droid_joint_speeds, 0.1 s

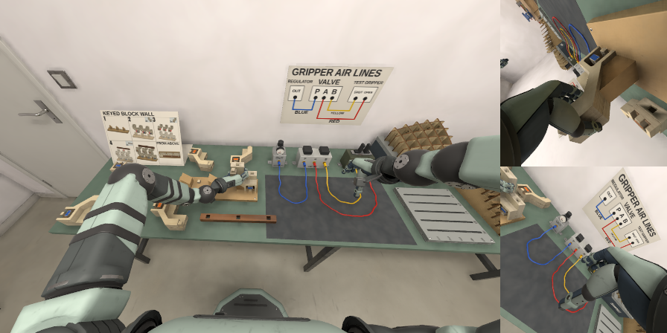R joints 171 13 -16 131 -3 -1 -20, 446 -301 314, 0 0 -100, 100 -2 0, 77, tips 12 -7 104, 18 81 107, 3 85 105, -10 85 102. L joints 92 15 17 80 -52 26 -153, 634 73 122, 97 -5 -26, 6 100 3, 53, tips 12 -9 104, 17 -74 107, 3 -75 106, -11 -75 102. Torso joints 796. Base. Camera 132 1 727, 67 2 -75, 2 -100 0

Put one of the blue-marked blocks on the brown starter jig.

[-0.01, 0.00, 0.00, -0.01, 0.00, 0.00, 0.00, 0.04, 0.000, 0.000, 0.000, 0.000, 0.000, 0.000, 0.000, 0.000, 0.000, 0.000, 0.000, 0.000, 0.00, 0.00, 0.00, -0.01, 0.01, -0.01, 0.01, 0.53, -0.016, 0.196, 0.110, -0.001, -0.067, 0.014, 0.003, -0.088, 0.023, -0.018, -0.053, 0.008, -0.001, 0.000, 0.000, 0.00]
